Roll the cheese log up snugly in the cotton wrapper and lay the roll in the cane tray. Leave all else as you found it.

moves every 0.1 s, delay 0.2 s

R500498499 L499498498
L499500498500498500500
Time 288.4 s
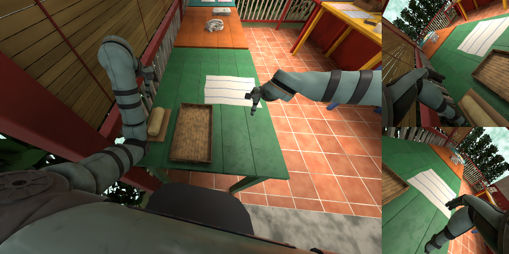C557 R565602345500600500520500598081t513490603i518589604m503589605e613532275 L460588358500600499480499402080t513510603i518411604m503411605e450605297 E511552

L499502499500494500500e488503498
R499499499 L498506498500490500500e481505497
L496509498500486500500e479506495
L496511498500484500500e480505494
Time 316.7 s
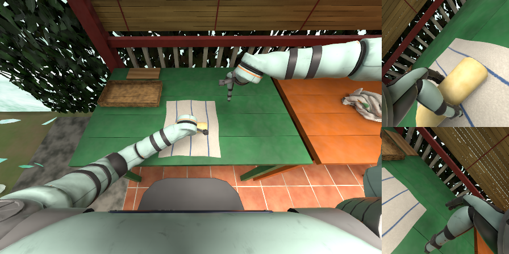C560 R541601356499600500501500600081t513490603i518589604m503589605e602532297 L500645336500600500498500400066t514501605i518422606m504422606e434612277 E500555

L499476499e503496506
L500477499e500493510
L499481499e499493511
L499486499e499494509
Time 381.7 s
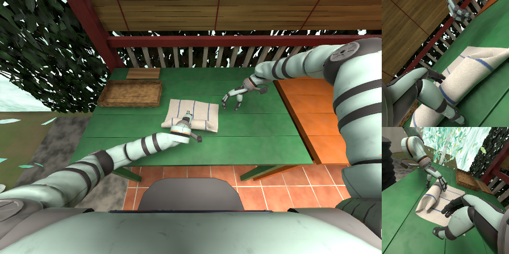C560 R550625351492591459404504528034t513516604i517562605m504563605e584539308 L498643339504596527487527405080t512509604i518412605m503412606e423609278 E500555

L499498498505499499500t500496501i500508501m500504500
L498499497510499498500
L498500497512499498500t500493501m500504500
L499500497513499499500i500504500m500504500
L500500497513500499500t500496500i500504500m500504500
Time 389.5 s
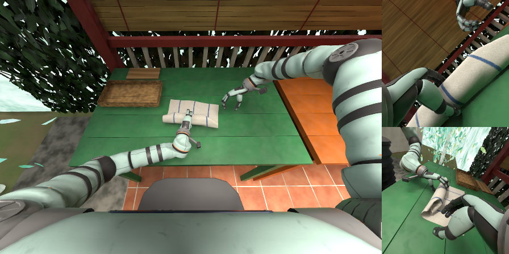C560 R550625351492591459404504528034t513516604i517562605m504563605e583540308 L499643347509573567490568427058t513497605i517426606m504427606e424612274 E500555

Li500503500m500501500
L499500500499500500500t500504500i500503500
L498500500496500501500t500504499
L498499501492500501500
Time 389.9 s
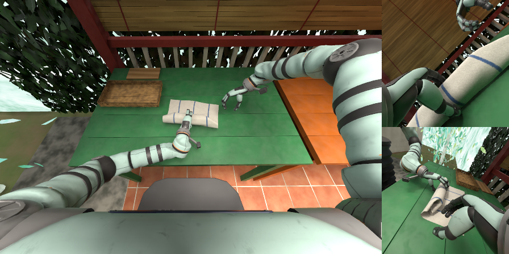C560 R550625351492591459404504528034t513516604i517562605m504563605e584540308 L499643347509573567490568427057t513497605i517427606m504427606e424612274 E500555

L499498502488500501500t500504499i500503500
L500498503484500502500
L500497503482500503500t500495501i500502500m500502500
L500497502482500503500t500497500i500499500
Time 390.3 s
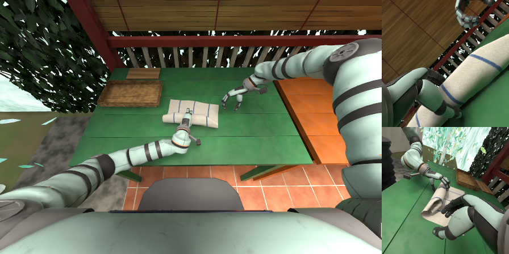C560 R550625351492591459404504528034t513516604i517562605m504563605e584540308 L499643347508582557489557419062t513501604i518427606m504426606e423611275 E500555

L500498502482500502500t500495500m500505500e505491514
L500498503482500502500
L500498503482501502500t500496500i500499500m500500499
L501498503482501502500t500496500
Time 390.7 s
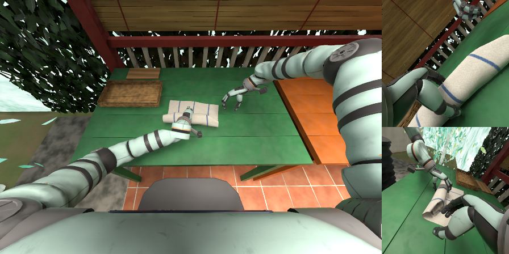C560 R550625351492591459404504528034t513516604i517562605m504563605e584540308 L499643348504594533487533406058t513497605i518425606m504427606e425608280 E500555

L500498503483500502500t500495500
L500498503483500503500
L500497502482500503500t500496500m500500501
L500497502482500502500t500495500i501500500e514486516
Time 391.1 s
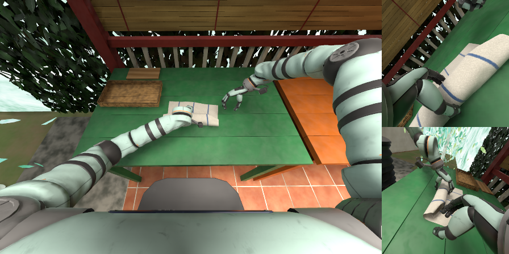C560 R550625351492591459404504528034t513516604i517562605m504563605e584539308 L499643349501600507486507401057t513494605i518424605m503424605e429605285 E500555

L500498503483501502500
L500499503483501502500m500500499
L500500502483500502500t500496500i500501500
L500500503483500503500m500500499
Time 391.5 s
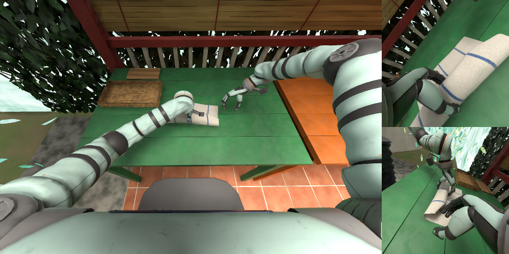C560 R550625351492591459404504528034t513516604i517562605m504563605e584539308 L499643350497598480485480403057t513492605i518422605m504423606e435599291 E500555

L500500503483500503500
L500500502483500502500t500496500m500500501
L500500501487500502500
L500500500491500501500
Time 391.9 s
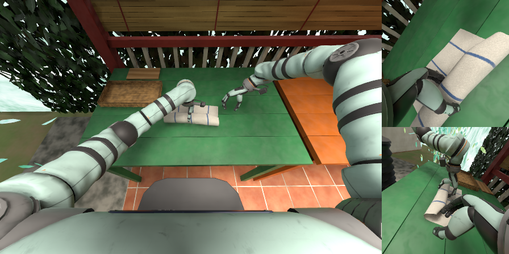C560 R550625351492591459404504528034t513516604i517562605m504563605e583539308 L499643351493589455487454412057t513491605i518421605m504422605e444593297 E500555

L499499499495500501500
hold
hold
Lt500497500
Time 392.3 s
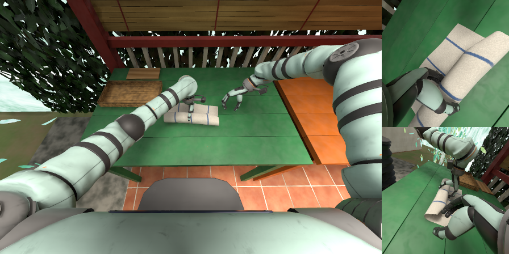C560 R550625351492591459404504528034t513516604i517562605m504563605e583539308 L500644351491582444487443419056t513490605i518421605m504421606e451588300 E500555

hold
Lt500498500i500504501
L498498498t500493499i499507501m500503500
Lt501488499i499511501m500505500
Lt501487498
hold
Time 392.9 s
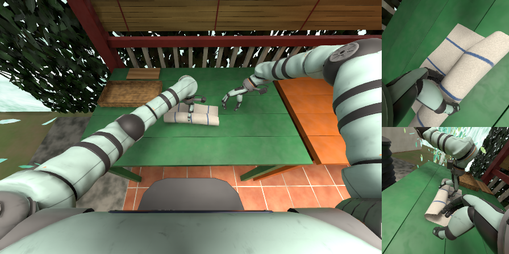C560 R550625351492591459404504528034t513516604i517562605m504563605e583539308 L499644351491583444488444418056t513490605i518421605m504422606e451588300 E500555

Li500511500
Lt500489500i500509501m500503500
L499497499t500501501i500501501m500498500
L499497500502499499500t500515500i500495501m500491500
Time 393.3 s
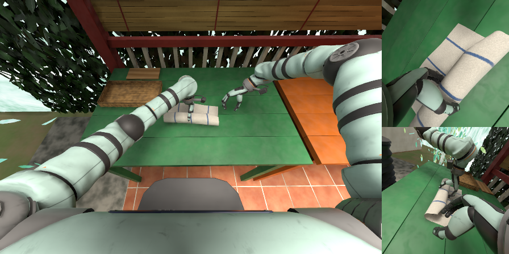C560 R550625351492591459404504528034t513516604i517562605m504563605e583539308 L499644351491583444487444418055t513490604i518422605m504422606e451588300 E500555

L498499501504496499500t500519499i500493500m500489500
L498499500508495499500t500517498i500491498
L498497499513497499500t500508498i500493498m500493499
L498495498517499498500m500493499
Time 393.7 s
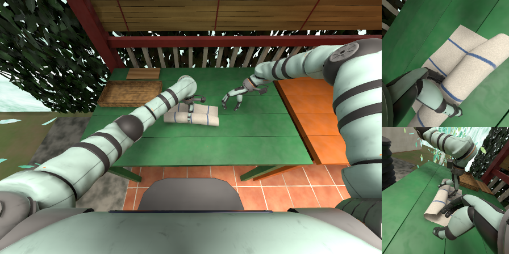C560 R550625351492591459404504528034t513516604i517562605m504563605e583539308 L499643352493584447489446416071t513502605i518418606m504417606e450589299 E500555

L499495496517500498500m500498500
L499496495517500498500m500501500
L499497495517500498500
L499497494517500498500i500501500
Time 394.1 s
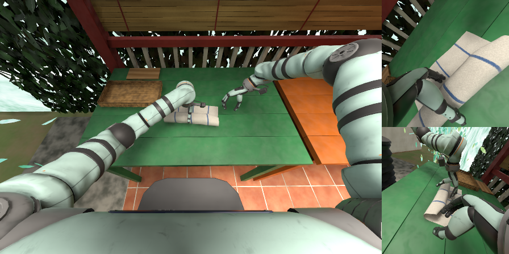C560 R550625351492591459404504528034t513516604i517562605m504563605e584540308 L499643352497594467491467406080t513510603i518411604m504410605e441595295 E500555

L499498494517500499500
L499499495517500499500
L499499495517500498500e486507491
L499500495517501498500
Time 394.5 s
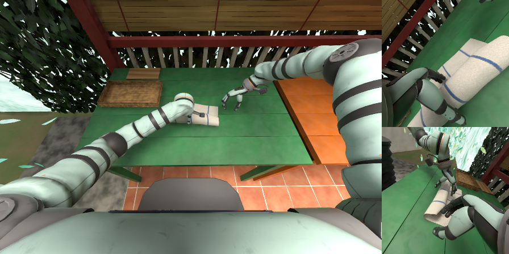C560 R550625351492591459404504528034t513516604i517562605m504563605e584540308 L499642351499600493490493401080t513510603i518412605m504411605e434601290 E500555

L498500495517500498500
L499501495517500498500
L499503496517500499500
L499502497514500499500
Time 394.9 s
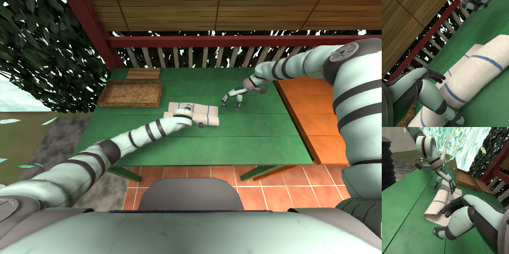C560 R550625351492591459404504528034t513516604i517562605m504563605e584540308 L499642350502598519490519402080t513510603i518412604m504411605e428604285 E500555

L500501498
hold
hold
hold
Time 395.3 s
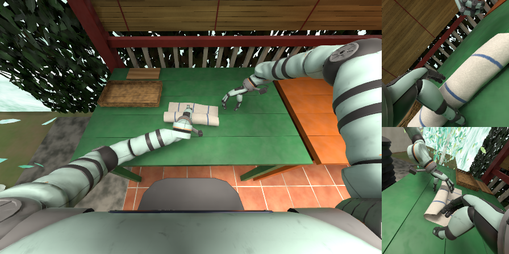C560 R550625351492591459404504528034t513516604i517562605m504563605e584540308 L499643350504593537490537408080t513510603i518412604m504411605e426607281 E500555

L499498499
hold
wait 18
L500500499502500500500t500494501i500504501m500502500
L500501499505499499500t500491501i500508501m500505500
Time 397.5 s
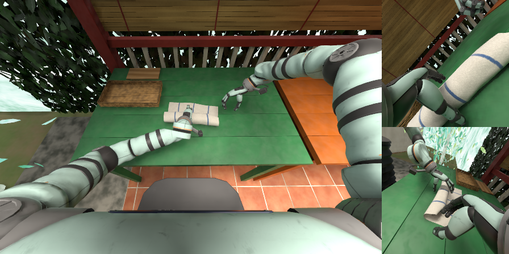C560 R550625351492591459404504528034t513516604i517562605m504563605e584540308 L499643350504593537490537408080t513510603i518412604m504411605e426607281 E500555

L499501498507499499500t500492501i500508501
L499500498508500499500t500494500i500506500m500505500
L499500498509500499500t500495500i500505500m500505500
L499500497509500500500t500495500i500505500m500505500e499501498
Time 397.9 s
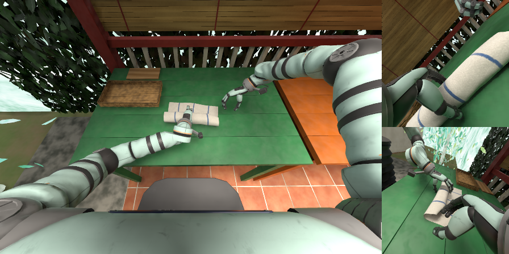C560 R550625351492591459404504528034t513516604i517562605m504563605e584540308 L499644350504590544491544411070t513501605i518420605m504416605e426608280 E500555

L500499497508500499500t500494500i500505500m500505500
L500499498507500499500t500494500i500505500m500505500
Lt500495500i500505500m500505500
L499499499502500500500t500495500i500505500m500505500
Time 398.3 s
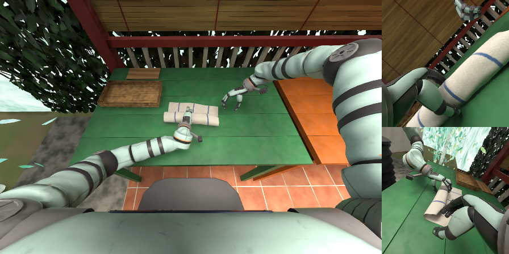C560 R550625351492591459404504528034t513516604i517562605m504563605e584540308 L499644349505584555492555417059t513495604i518425605m504422605e426609278 E500555

Li500501500m500505500
Lt500499500m500505500
hold
Lt500496500i500503500m500501500
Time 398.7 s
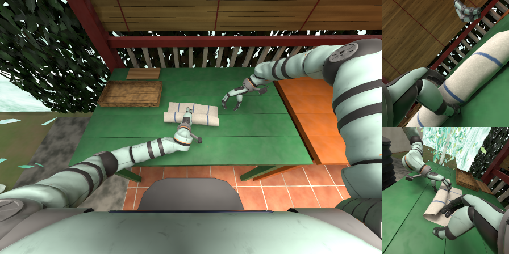C560 R550625351492591459404504528034t513516604i517562605m504563605e584540308 L499644349505582557492557418057t513494604i518425605m504425605e426610277 E500555

Lt500491500i500507500m500503499
Lt501485499i500510500m500505499
Lt501484499
L500498499498500500500i499511500
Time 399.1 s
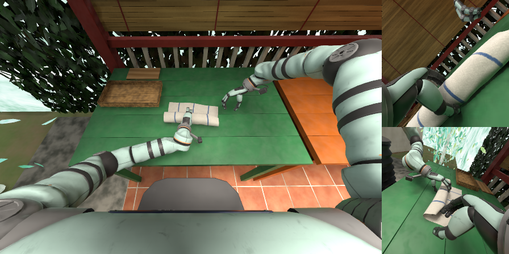C560 R550625351492591459404504528034t513516604i517562605m504563605e583540308 L499644349505582557492557418056t513494604i518425605m504425605e426610277 E500555

L500498500495500500500m500506500
L500497501491500501500
L500496501487500501500
L500496500484500501500
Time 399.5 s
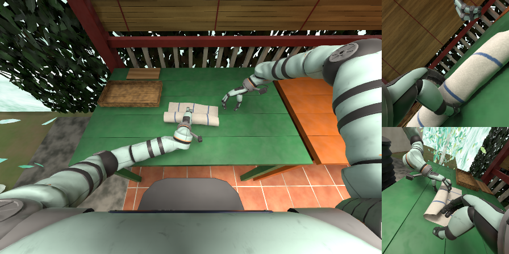C560 R550625351492591459404504528034t513516604i517562605m504563605e584540308 L499644350505585552492553415056t513494604i518425605m504425605e426610278 E500555

L500496500483501502500e503492513
L500497501483501502500e504491514
L499497501483500501500e506492512
L499497501483500501500e508491512
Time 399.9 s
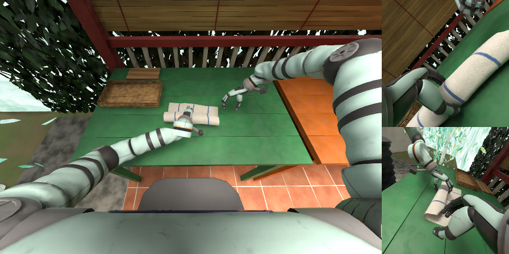C560 R550625351492591459404504528034t513516604i517562605m504563605e584539308 L499643350503595531490531405056t513494604i517425605m504425605e427607281 E500555

L500498501483500502500
L500498501483500502500
L500498501483500501500
L499499501483500501500
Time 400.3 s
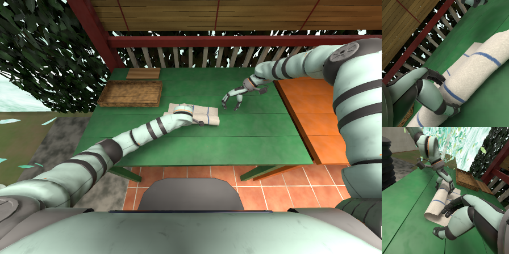C560 R550625351492591459404504528034t513516604i517562605m504563605e584539308 L499643350500600506490506401056t513493605i517425605m504425605e430604286 E500555

L499499501483501502500
L499500501484501502500
L500501501484500502500
L500501501483500502500
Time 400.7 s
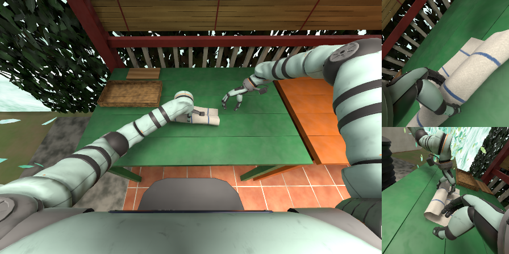C560 R550625351492591459404504528034t513516604i517562605m504563605e584539308 L499643350498598481489481403056t513494604i517425605m504425605e436600291 E500555

L499502500483500502500
L499502500485500501500
L499502500488500501500
L499502498492500501500
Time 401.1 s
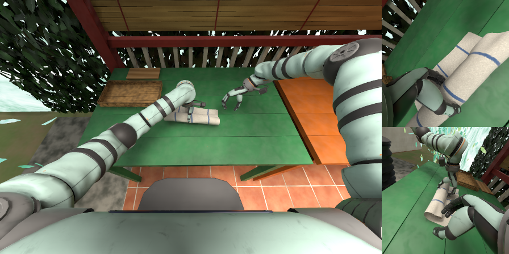C560 R550625351492591459404504528034t513516604i517562605m504563605e583539308 L499643350495590457490457410056t513494604i517425605m504425605e443594296 E500555

hold
hold
hold
hold
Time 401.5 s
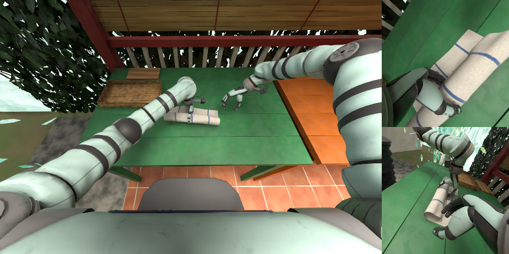C560 R550625351492591459404504528034t513516604i517562605m504563605e583539308 L499643350494586449490448415056t513494604i517426605m504426605e448591298 E500555

L498500499
L498499500t500491500i500505501m500501500
L498499499503499500500t499504501i500495501m500493500
L498498498507499500500t499514500i500488500m500487501
L498496498511499499500t500516498m500487500
L499494498514499498500t500511498i500492498
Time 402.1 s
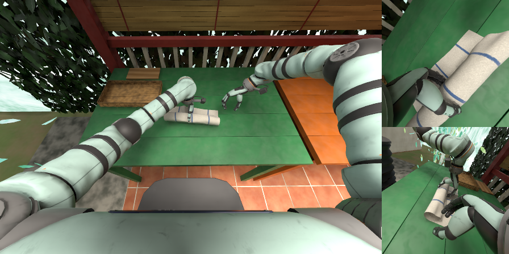C560 R550625351492591459404504528034t513516604i517562605m504563605e583539308 L499643350494586450490449414058t513495605i517425606m504424605e447591298 E500555

L499494497516500498500e481509493
L499496496517500498500
L499497495516500499500
L499498495516500499500t500498501
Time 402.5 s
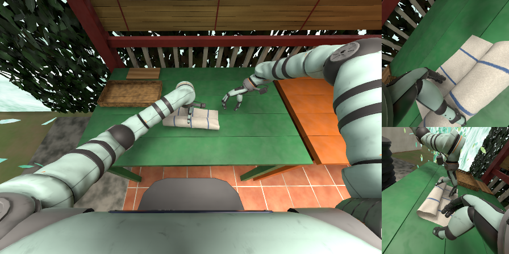C560 R550625351492591459404504528034t513516604i517562605m504563605e584539308 L499642350497595468490468406080t513511603i517415605m504412605e440596295 E500555

L498499496516500498500t500497501
L499499496516500498500t500496501
L499500496517500498500t500495502
L499501495517500498500
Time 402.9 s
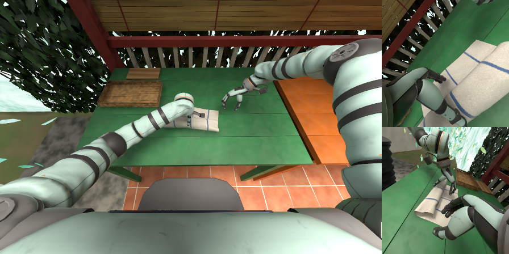C560 R550625351492591459404504528034t513516604i517562605m504563605e584540308 L499641350499600492489492401080t512513602i517415606m504412605e433601290 E500555

L499501495517500499500t501494502
L499501496517500499500t501493502
L499503497517500498500e492506492
L499504498516500498500t501495501e493504493
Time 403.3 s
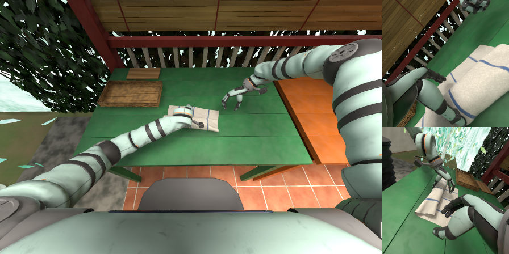C560 R550625351492591459404504528034t513516604i517562605m504563605e584540308 L499641349502599517489517402080t512512603i517415606m504412605e428605285 E500555

L499502499510500499500
L499500499
hold
Lt500499500
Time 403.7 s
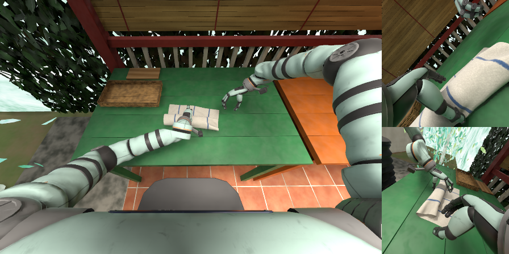C560 R550625351492591459404504528034t513516604i517562605m504563605e584540308 L499642348504593536490537407080t513507604i517415606m504412605e426607281 E500555

Lt500500499
hold
L500499500t500499499
Lt500498500
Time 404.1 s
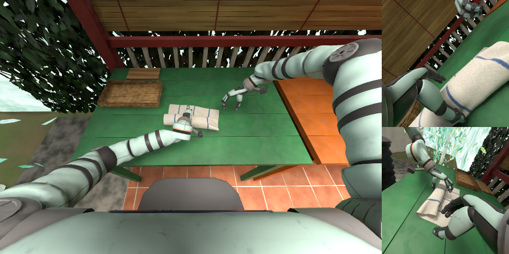C560 R550625351492591459404504528034t513516604i517562605m504563605e584540308 L499643348504593537490537408080t513507603i517415606m504412605e425607281 E500555

Lt500497501
hold
hold
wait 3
Lt500499500
